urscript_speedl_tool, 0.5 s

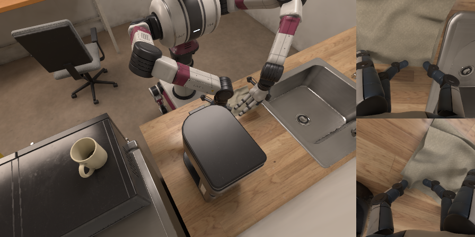R 150 794 464, 0 100 -1, 51 1 86, 31, tips 0 -26 145, 23 103 129, 0 23 146, -23 102 129. L 355 794 543, -1 100 0, 90 1 43, 31, tips 0 25 145, 23 -98 133, 0 -24 146, -23 -103 129. Camera 1723, -4 86 51, 100 5 0

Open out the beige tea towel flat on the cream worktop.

speedl(in_tool([0.000, 0.000, 0.004, 0.00, 0.00, 0.00]), a=5) # right
rq_move(208) # right
set_thumb([0.000, 0.010, 0.001]) # right
set_index([0.000, 0.000, 0.000]) # right
set_middle([0.000, -0.007, 0.001]) # right
set_ring([0.000, 0.000, 0.000]) # right
speedl(in_tool([0.000, -0.002, 0.003, 0.00, 0.00, 0.00]), a=5) # left
rq_move(207) # left
set_thumb([0.000, -0.007, 0.001]) # left
set_index([0.000, 0.000, 0.000]) # left
set_middle([0.000, 0.008, 0.000]) # left
set_ring([0.000, 0.000, 0.000]) # left
